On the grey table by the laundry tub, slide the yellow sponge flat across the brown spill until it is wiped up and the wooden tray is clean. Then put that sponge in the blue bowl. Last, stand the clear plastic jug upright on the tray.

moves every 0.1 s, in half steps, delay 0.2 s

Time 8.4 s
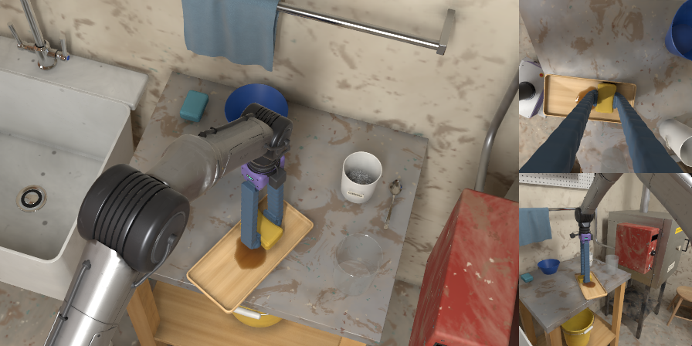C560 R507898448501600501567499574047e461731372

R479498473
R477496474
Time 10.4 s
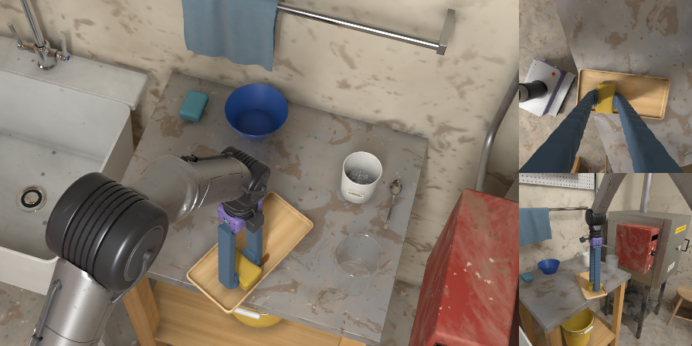C560 R496898425499600500567501574047e456716360

R533498534
R533498534
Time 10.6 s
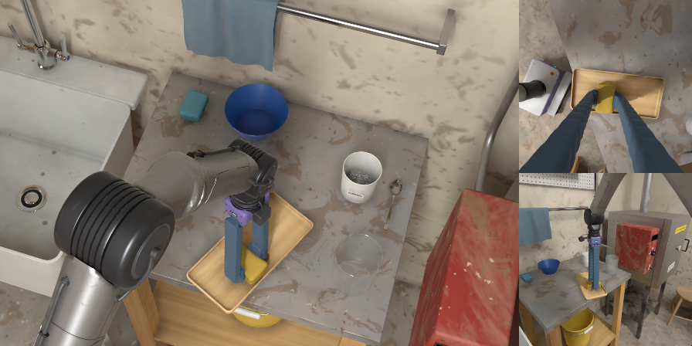C560 R499898428499600499567501574047e457719362

R533496534
R531498535
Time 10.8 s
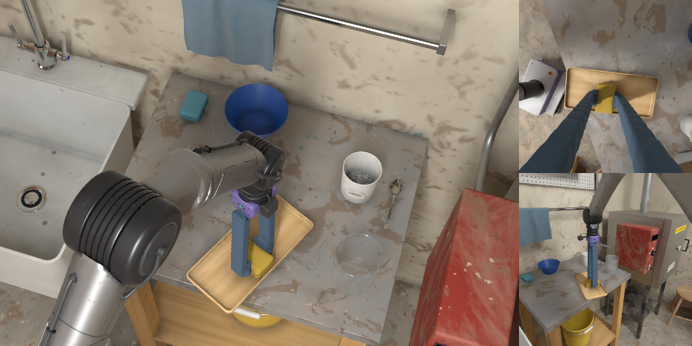C560 R503898432499600499567501574047e459722364

R531498535
R531496533
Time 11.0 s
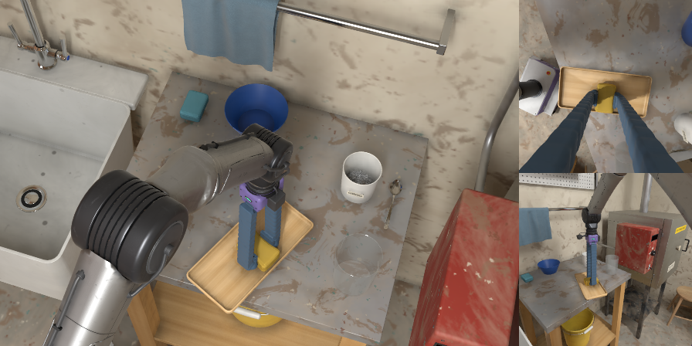C560 R506898436499600499567501574047e461725366

R530492531
R528480527502500498500
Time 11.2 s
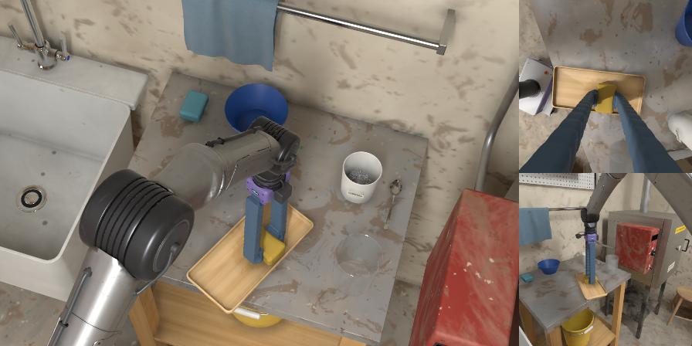C560 R509898440499600499567501574047e463728368

R517454517
R508428511
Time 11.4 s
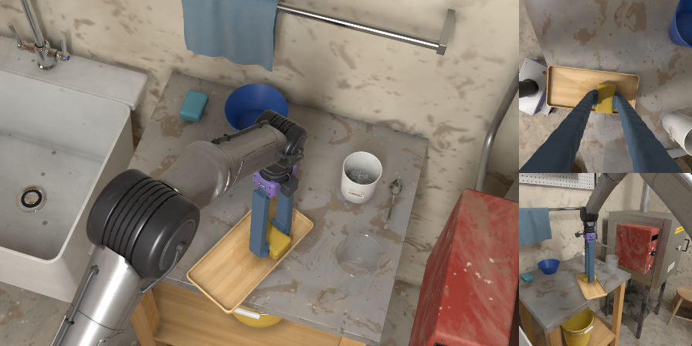C560 R513897444499600499567501574047e464731370

R503416518
R500420531502504500500
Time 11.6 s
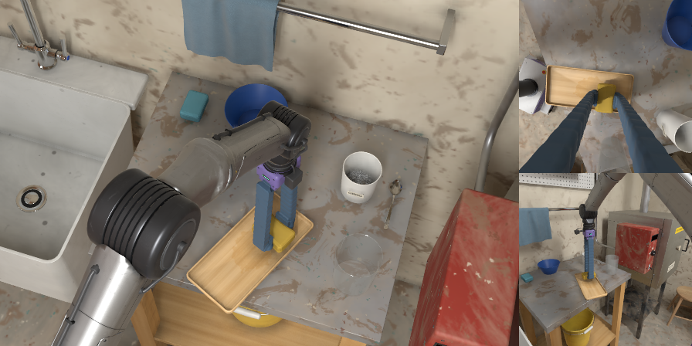C560 R514891445500600499567501574047e465731370

R496442542505516503500
R492466544509528504500
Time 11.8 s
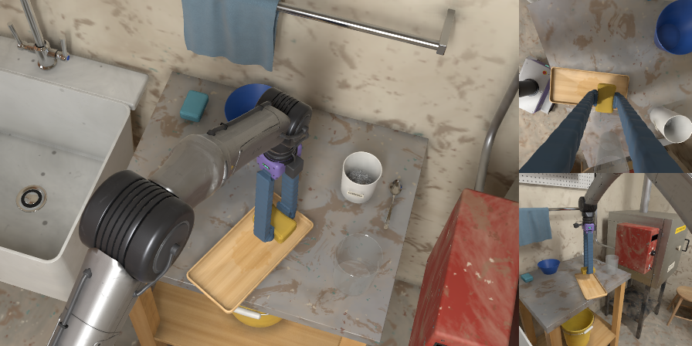C560 R515882448500600500567500574047e463728368

R490484557511532506500
R486490568512534508500
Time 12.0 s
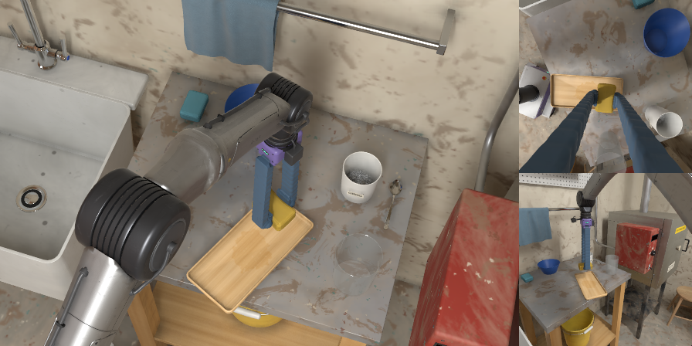C560 R514877453499600502573499569047e462727368

R485492572511536506500
R485490572511534506500
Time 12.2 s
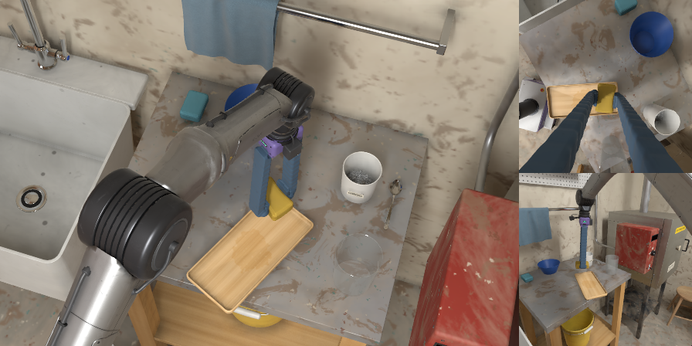C560 R512876459497600506581498559047e462728369

R484490568511532506500
R488492563511530506500
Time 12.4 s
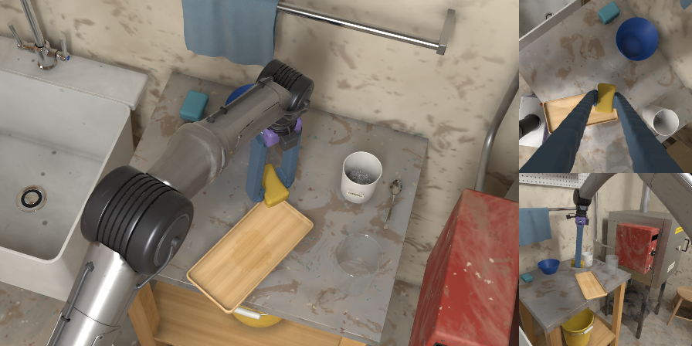C560 R511875468496599510588499547047e462731371

R490492547511522504500
R493492530509514502500
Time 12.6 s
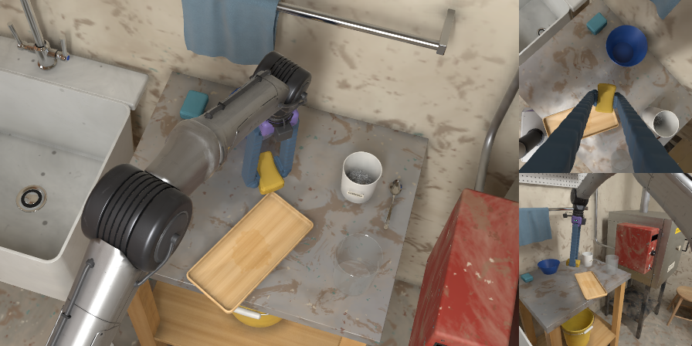C560 R509875475496599513593499536047e462733373

R499494514504508501500
hold
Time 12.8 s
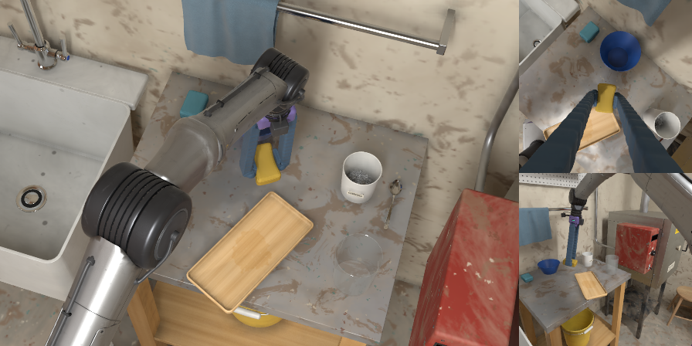C560 R508874480495599517596500529047e461734375

R498496500502500502500
hold
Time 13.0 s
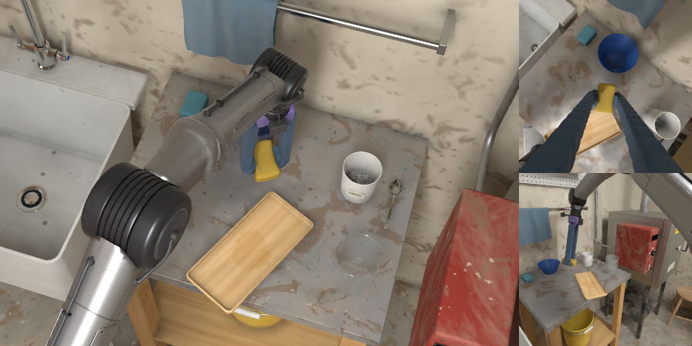C560 R508874481495598517596500526047e461735375

hold
R498496511502504500500
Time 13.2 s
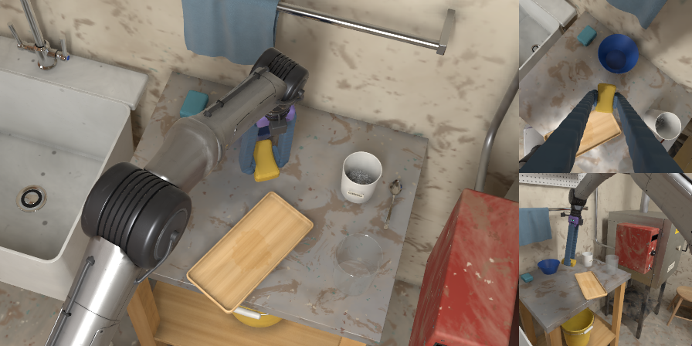C560 R508874481495598518596500526047e461734375

R496494523506512499500
R494492542508520500500
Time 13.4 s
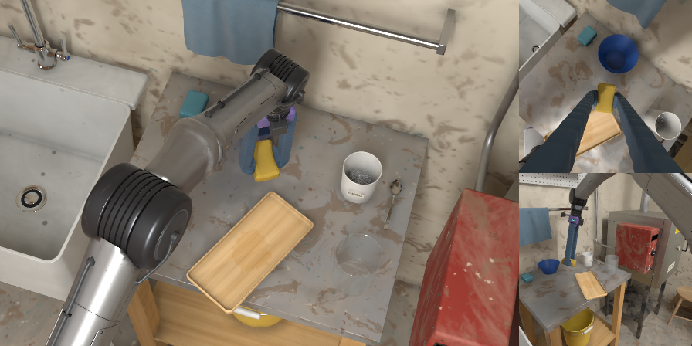C560 R508874481495598518597500526047e461734375

R490490555510526500500
R488492567514530499500
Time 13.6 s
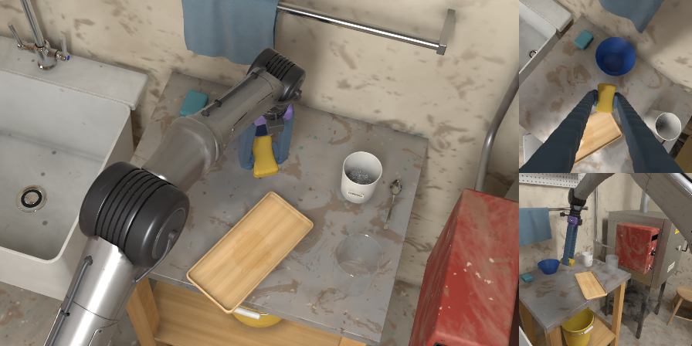C560 R507874485496598521598499520047e461734375

R485490570516532499500
R487488570516534499500
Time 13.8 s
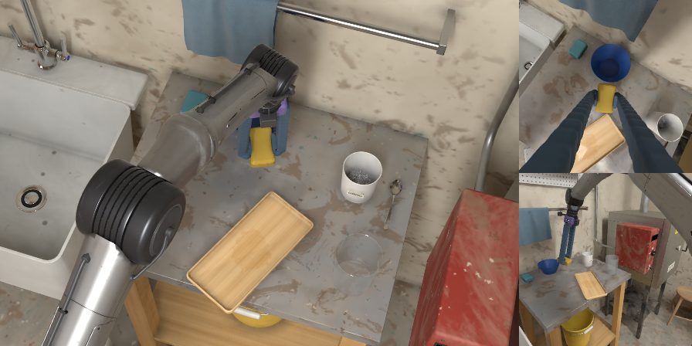C560 R506873492499597525600499510047e459735376

R489490571516534499500
R488494567516532499500
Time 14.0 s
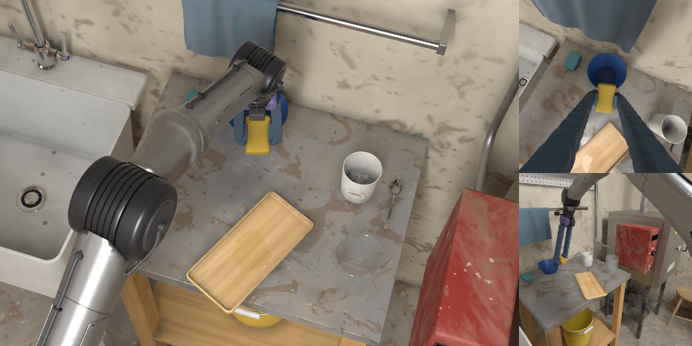C560 R504873500502595530600499497047e456735378

R491498559514530499500
R495508548512522500500
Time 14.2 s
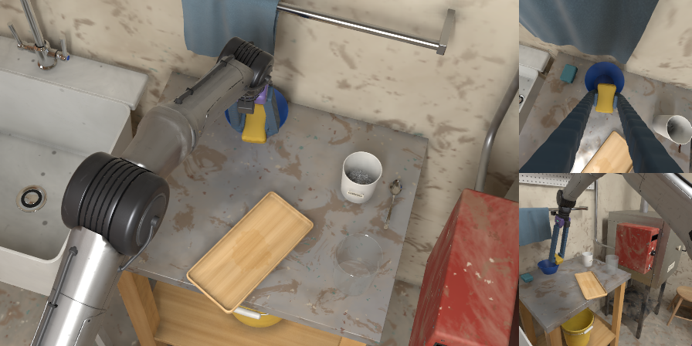C560 R503872508506594534599499484047e453735380

R498520543508512499500
R504536534
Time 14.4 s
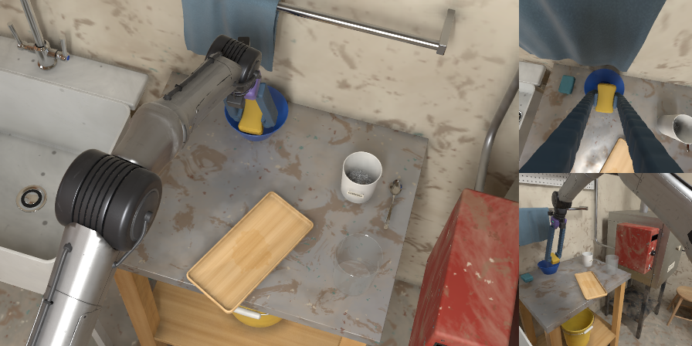C560 R502873514510592537596500473047e451737382

R506546529
R507552525
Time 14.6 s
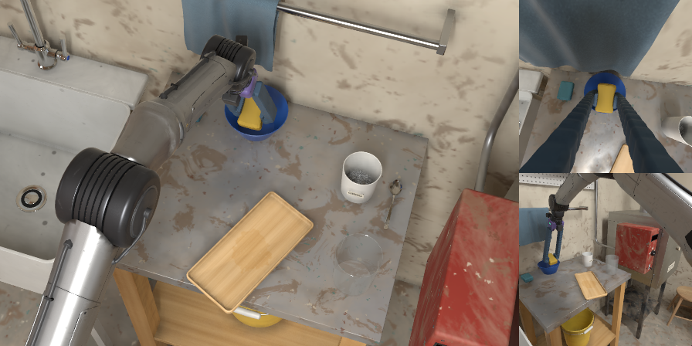C560 R502876518512592538595500470047e450740385

R506550523
R506542519
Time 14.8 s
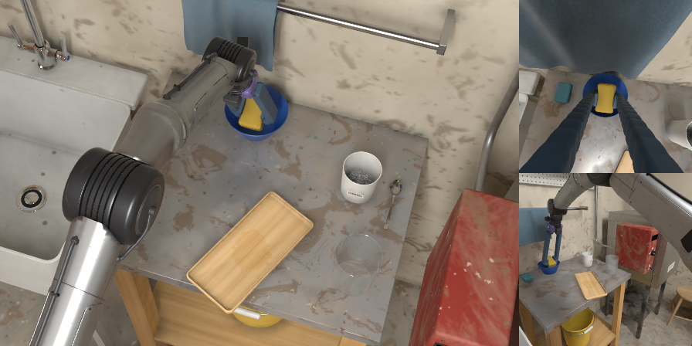C560 R503882522512592538595500470047e451745388

R505532513502500500516
R503514506
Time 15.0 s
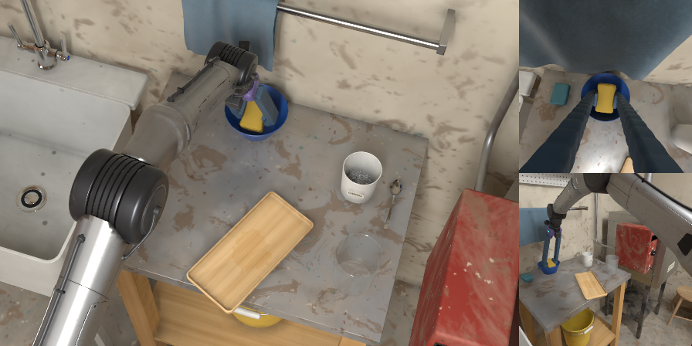C560 R503888524512592538595500470047e452750391

R502502502
hold
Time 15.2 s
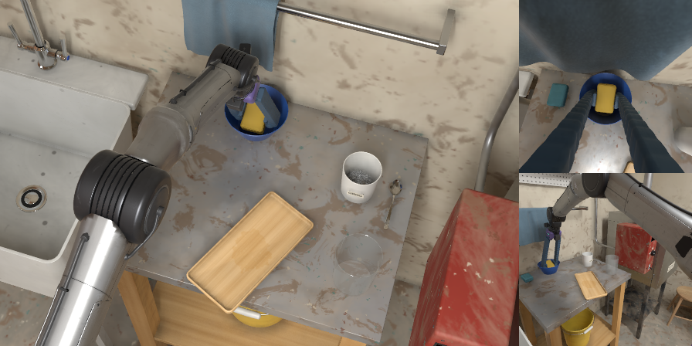C560 R504892525512592538595500470062e452754393

hold
hold
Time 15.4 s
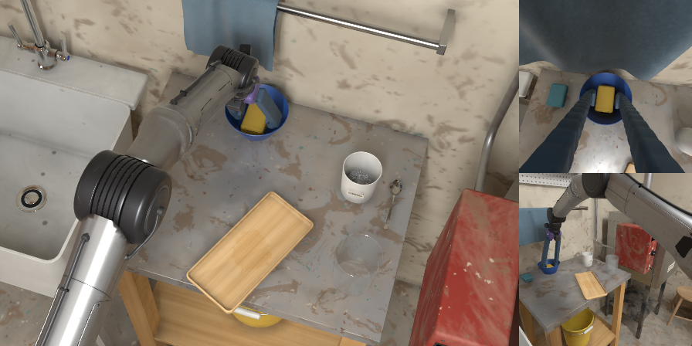C560 R504892525512592538595500470062e452755393

R499482492
R497464484
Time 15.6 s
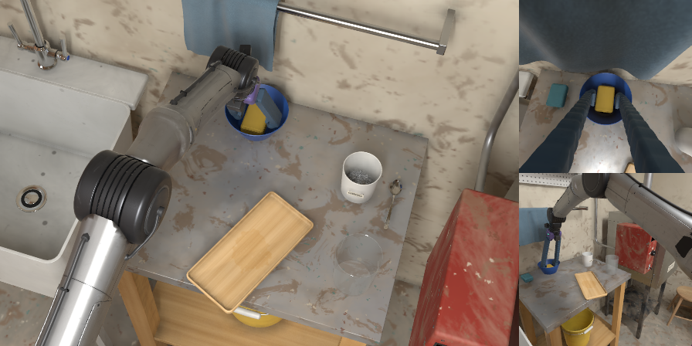C560 R504892525512591539595500470062e452754393

R493436475
R491420465
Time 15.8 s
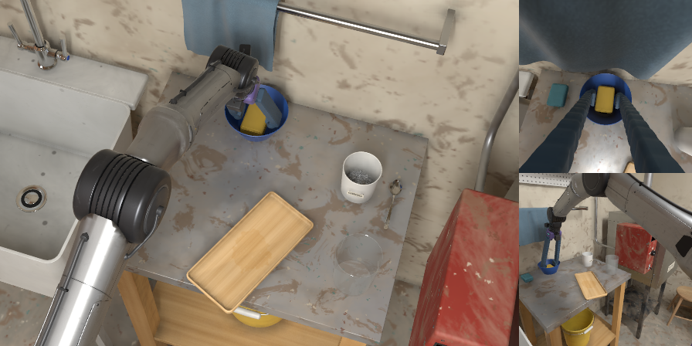C560 R504890525512591539595500470063e452753392

R497412450
R508416435498500500540
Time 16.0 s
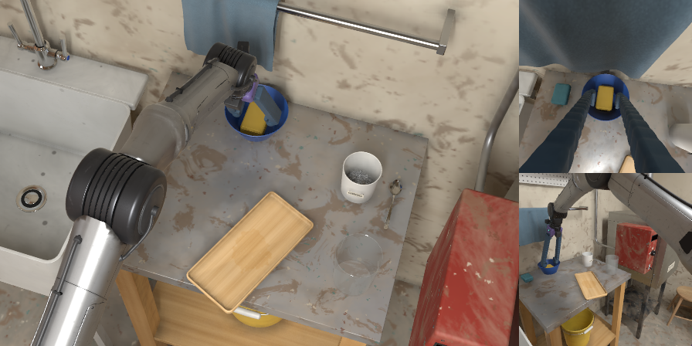C560 R503883522512591539595500470063e451747389

R528438421491500504540
R544462412485500507540
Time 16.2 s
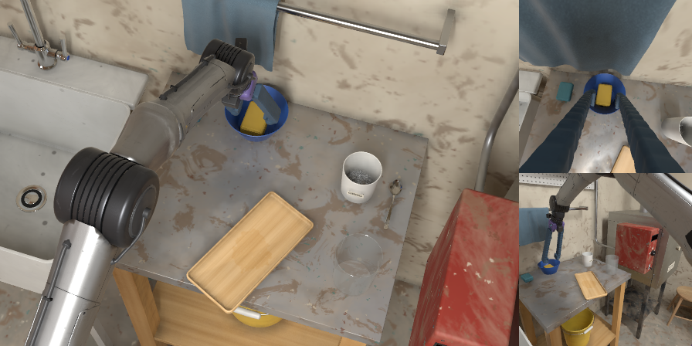C560 R503873516513591540595500470063e450739384

R556480410483500505540
R557486406483500505535
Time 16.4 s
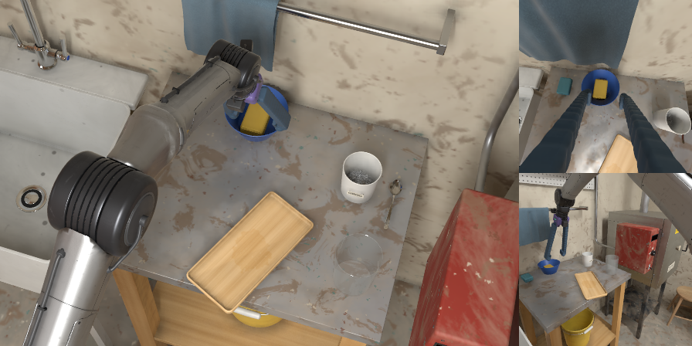C560 R506867507512592537595500470103e450731378

R555488406483500505500
R560490407483500505500
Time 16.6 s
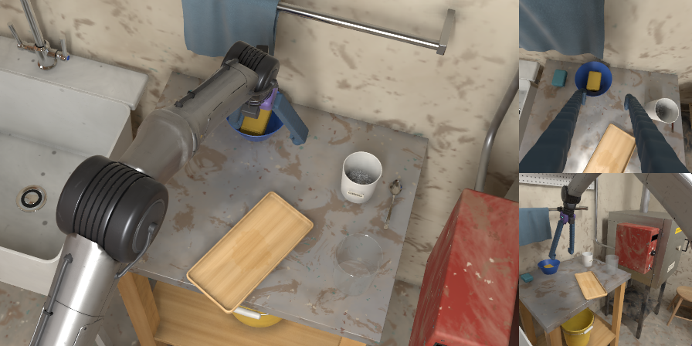C560 R512866497510594532596500470136e454729374

R558488408484500503500
R557488406484500503500
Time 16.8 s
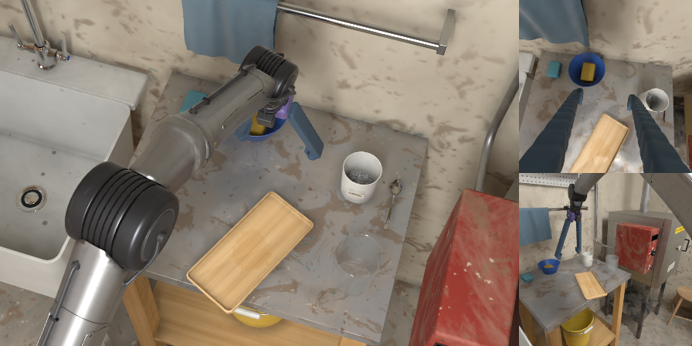C560 R518865487508596527595501470142e458728371

R557490406485502505500
R558490408485502505500
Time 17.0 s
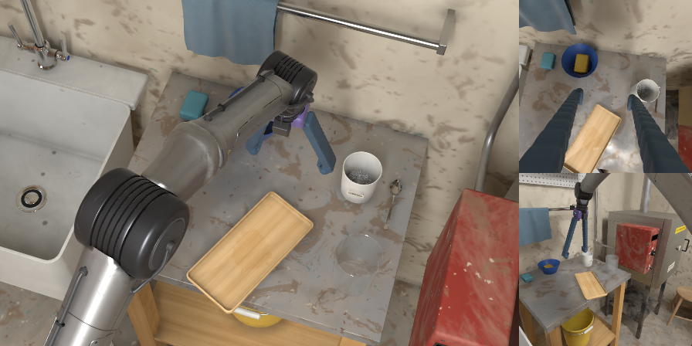C560 R524864477507597523596500471142e461727368

R558490408484500503500
R556488408484500503500
